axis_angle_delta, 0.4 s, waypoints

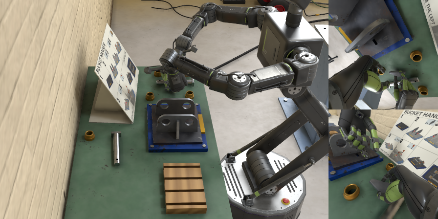R 528 -62 877, -8 43 -90, 90 41 11, 19, tips 14 23 124, 15 69 125, 6 45 62, -10 43 56, -22 42 51. L 538 21 959, -19 -83 -53, 24 -56 79, 16, tips 15 -25 125, 16 -68 125, 6 -43 74, -10 -40 66, -22 -39 59. Base. Camera 885 1622 2072, -15 -78 -61, -99 16 3

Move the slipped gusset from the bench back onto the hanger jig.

right position: 0.9 -0.3 0.4; rotation: 0.63 0.13 0.76 11.4; gripper: 0.4; thumb: 0.2 1.7 -0.4; index: 0.2 -1.7 -0.5; middle: 0.0 0.0 0.1; ring: 0.0 -0.1 0.0; little: 0.0 0.0 0.0
left position: 0.0 0.0 0.0; gripper: 1.5; thumb: 0.0 -0.1 0.0; index: 0.0 0.0 0.0; middle: 0.0 -0.1 0.0; ring: 0.0 0.0 0.0; little: 0.0 0.0 -0.1
base: 0.0 0.0 0.0
